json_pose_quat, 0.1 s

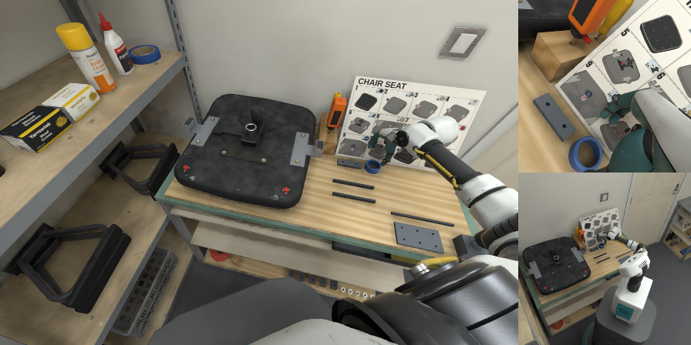R 438 -621 108, 2 0 -100, 98 -21 2, 70, tips 15 6 125, 24 90 126, 6 90 125, -10 40 65, -22 39 59. Base. Head -20 50. Camera 71 -33 677, 59 -22 -78, -34 -94 0
{"arm": {"position": [0.438, -0.621, 0.108], "rotation": [0.005, 0.777, 0.629, 0.007], "gripper": 0.070, "thumb": [0.015, 0.006, 0.125], "index": [0.024, 0.090, 0.126], "middle": [0.006, 0.090, 0.125], "ring": [-0.010, 0.040, 0.065], "little": [-0.022, 0.039, 0.059]}, "base": [0.000, 0.000, 0.000], "head": [-0.348, 0.873]}

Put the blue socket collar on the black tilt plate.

{"arm": {"position": [0.441, -0.637, 0.083], "rotation": [0.007, 0.784, 0.621, 0.004], "gripper": 0.072, "thumb": [0.015, 0.003, 0.124], "index": [0.024, 0.091, 0.126], "middle": [0.006, 0.091, 0.125], "ring": [-0.010, 0.040, 0.066], "little": [-0.022, 0.039, 0.060]}}
